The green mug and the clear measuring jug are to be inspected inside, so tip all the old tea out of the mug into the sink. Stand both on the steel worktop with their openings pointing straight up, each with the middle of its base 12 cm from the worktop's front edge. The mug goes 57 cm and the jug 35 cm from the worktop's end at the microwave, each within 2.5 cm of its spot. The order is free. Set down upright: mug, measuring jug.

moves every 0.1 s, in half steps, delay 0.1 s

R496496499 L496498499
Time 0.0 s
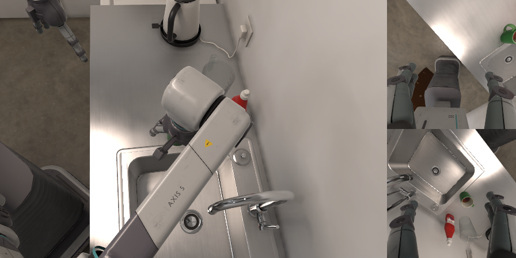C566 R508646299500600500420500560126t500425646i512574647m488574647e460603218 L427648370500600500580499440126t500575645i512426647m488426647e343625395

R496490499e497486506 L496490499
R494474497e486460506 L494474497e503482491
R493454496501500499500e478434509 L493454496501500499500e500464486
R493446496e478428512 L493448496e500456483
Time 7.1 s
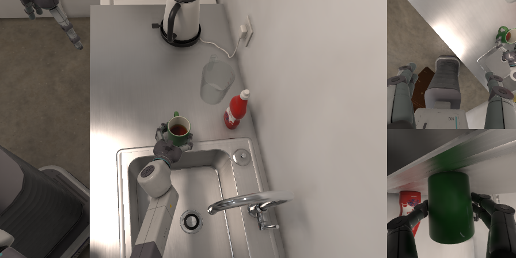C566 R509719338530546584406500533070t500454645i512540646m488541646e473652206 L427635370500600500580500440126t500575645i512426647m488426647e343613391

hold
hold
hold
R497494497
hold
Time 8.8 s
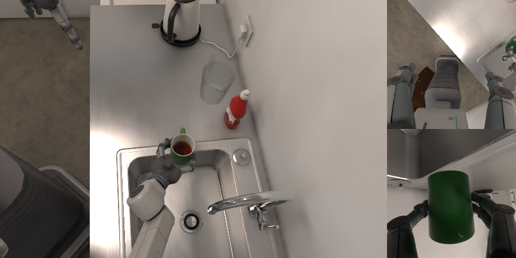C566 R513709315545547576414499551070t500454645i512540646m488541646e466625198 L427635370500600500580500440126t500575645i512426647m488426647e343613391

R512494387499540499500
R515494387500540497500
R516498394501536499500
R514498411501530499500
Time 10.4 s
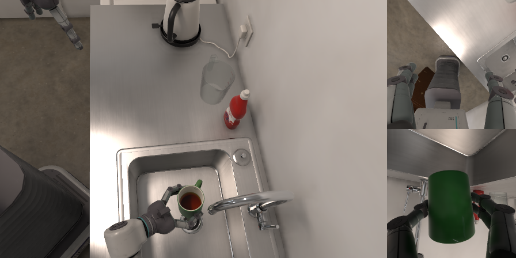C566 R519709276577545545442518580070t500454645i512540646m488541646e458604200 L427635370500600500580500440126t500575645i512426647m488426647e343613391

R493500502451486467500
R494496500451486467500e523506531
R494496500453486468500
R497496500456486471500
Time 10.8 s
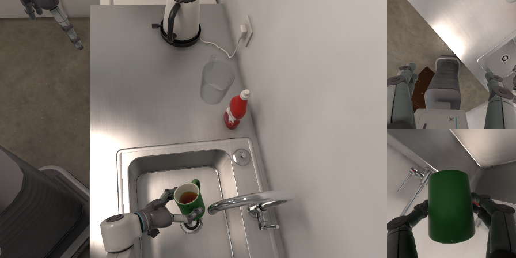C566 R519709277583541538444557560069t500454645i512540646m488541646e463605206 L427635370500600500580500440126t500575645i512426647m488426647e342613391

R496496501460488472500
R496494499466490475500
R496494499467490477500
R497494500468490478500
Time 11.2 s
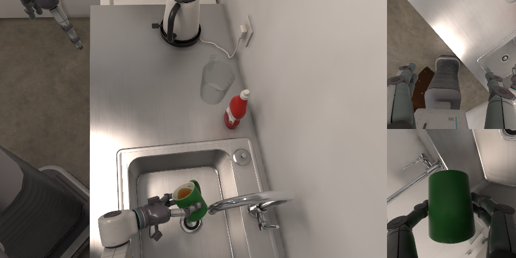C566 R519709277587535534453581535069t500454645i512541646m488541646e467607209 L427635370500600500580500440126t500575645i512426647m488426647e342613391

R496496501468490478500e514514517
R496496501468492478500
R497496500468492478500
R497494500468490478500
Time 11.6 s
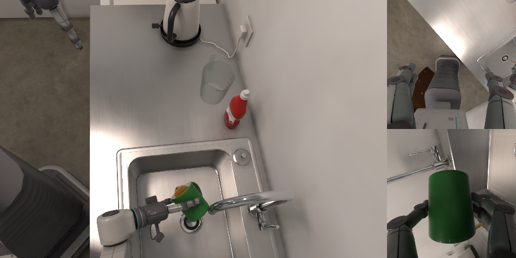C566 R519709277590529533465593511069t500454645i512541646m488541646e470609212 L427635370500600500580500440126t500575645i512426647m488426647e343613391

R496494499468490478500
R496494499468490478500
R496496499466490478500
R496496499466490478500
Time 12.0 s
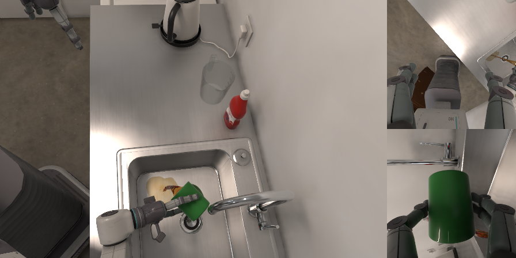C566 R519709277591523533480597487069t500454645i512541646m488541646e472612214 L427635370500600500580500440126t500575645i512426647m488426647e343613391

R496496499466490475500e513514515
R497498497464490474500
R499498499466490478500
R497498500471490481500
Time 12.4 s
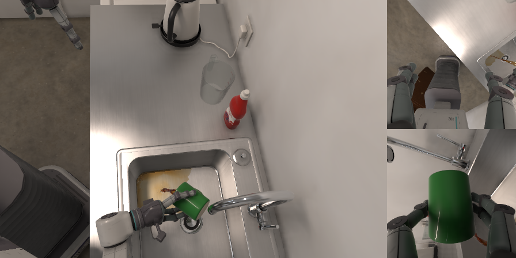C566 R519709277592516535499592462069t500454645i512541646m488541646e474615217 L427635370500600500580500440126t500575645i512426647m488426647e342613391

R497494500478494485500
R496496499487496490500
hold
hold
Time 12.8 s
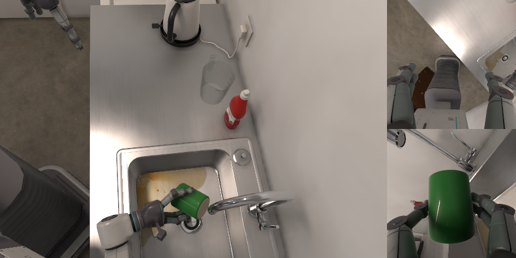C566 R519710277592512537510584447069t500454645i512541646m488541646e475616219 L427635370500600500580500440126t500575645i512426647m488426647e342613391

hold
hold
hold
hold
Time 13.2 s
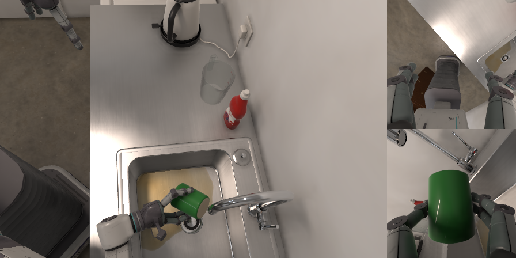C566 R519710277592512538511584447069t500454645i512541646m488541646e475616219 L427635370500600500580500440126t500575645i512426647m488426647e342613391

hold
hold
R497494500506502503500
R497494500513504510500
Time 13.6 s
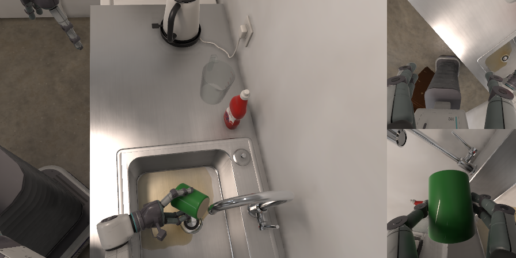C566 R519710277592512538511584447069t500454645i512541646m488541646e475616219 L427635370500600500580500440126t500575645i512426647m488426647e342613391

R496494499527508518500
R496494499537512525500
R496494499549516533500
R496490501556516537500e484478488
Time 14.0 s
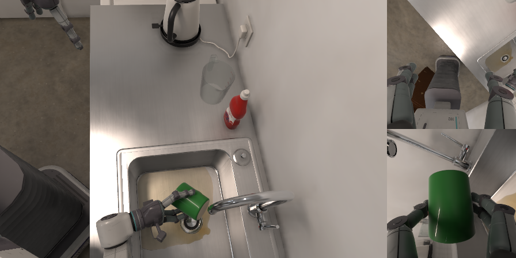C566 R519710277592517535498593462069t500454645i512541646m488541646e474615217 L427635370500600500580500440126t500575645i512426647m488426647e342613391

R494488503559518537500
R493486504559518537500
R492484509559516540500
R488482513560516541500
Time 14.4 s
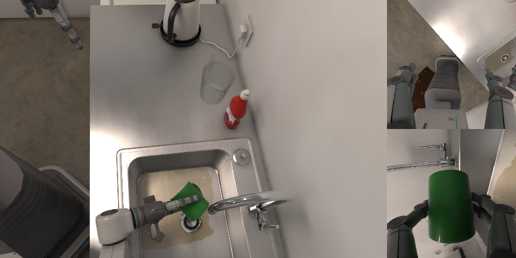C566 R518709278590527533470595504069t500454645i512541646m488541646e470610213 L427635370500600500580500440126t500575645i512426647m488426647e342613391

R483484517560514541500
R479486522557512541500
R475488529556510543500
R468488536557508544500e477494472
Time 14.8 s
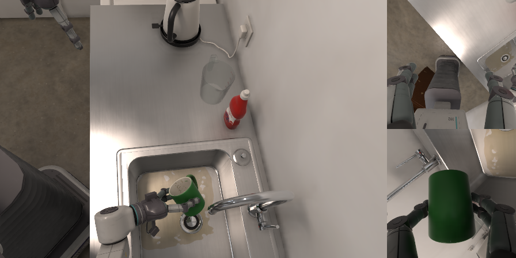C566 R516707281584539538446571545069t500454645i512541646m488541646e464604208 L427635370500600500580500440126t500575645i512426647m488426647e342613391

R463492542556506546500
R460496547553502546500
R453498560546496542500
R445502569536490535500
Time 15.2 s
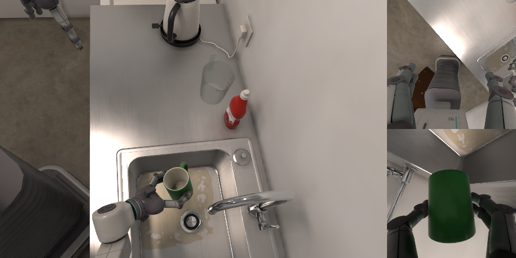C566 R509706290572546552433528568069t500454645i512541646m488541646e460605201 L427635371500600500580500440126t500575645i512426647m488426647e343613391

R438504576523484522500
R435502582513478512500
R430500588506474506500
R424496591503472500500
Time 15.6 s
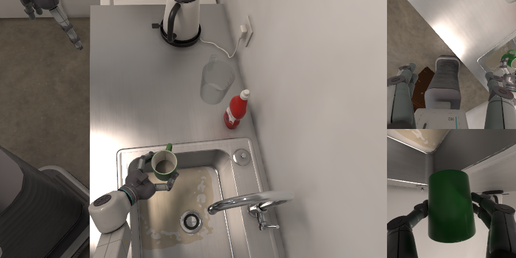C566 R497708306557547567423501564069t500454645i512541646m488541646e463615198 L427635370500600500580500440126t500575645i512426647m488426647e343613391

R422496589501472499500
R424494591501472499500
R424494591501472501500
R424496591501470501500
